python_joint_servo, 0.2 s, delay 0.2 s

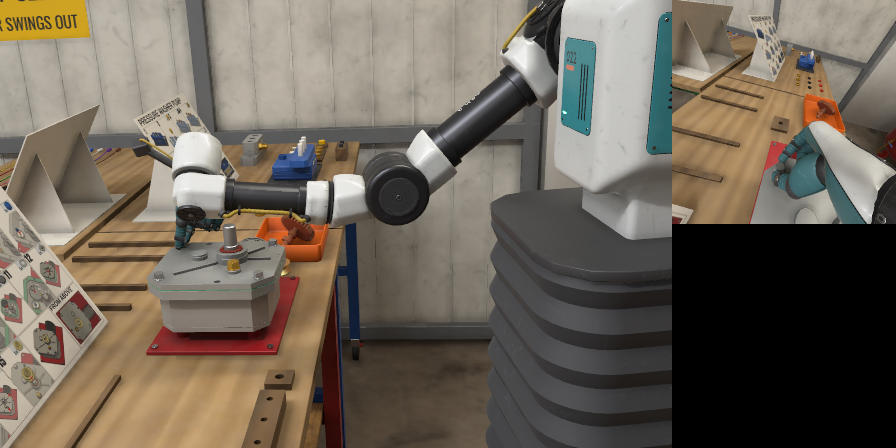R joints 45 2 53 -41 -88 113, 617 -381 1017, 38 -13 -92, -32 -95 0, 6, tips 15 32 124, 15 61 126, 7 45 63, -10 43 56, -22 42 51. Torso joints 462. Base. Camera 444 833 1442, -8 -94 -32, -99 10 -4
arm.servo_j([0.781, 0.043, 0.920, -0.708, -1.539, 1.973])
arm.gripper.move(0.006)
arm.move_thumb(0.015, 0.032, 0.124)
arm.move_index(0.015, 0.061, 0.126)
arm.move_middle(0.007, 0.045, 0.063)
arm.move_ring(-0.010, 0.043, 0.056)
arm.move_little(-0.022, 0.042, 0.051)
torso.move(0.462)
base.move(0.000, 0.000, 0.000)

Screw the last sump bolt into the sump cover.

arm.servo_j([0.615, 0.179, 1.279, -0.299, -1.347, 1.161])
arm.gripper.move(0.013)
arm.move_thumb(0.015, 0.028, 0.124)
arm.move_index(0.016, 0.066, 0.126)
arm.move_middle(0.006, 0.044, 0.072)
arm.move_ring(-0.010, 0.041, 0.064)
arm.move_little(-0.022, 0.040, 0.058)
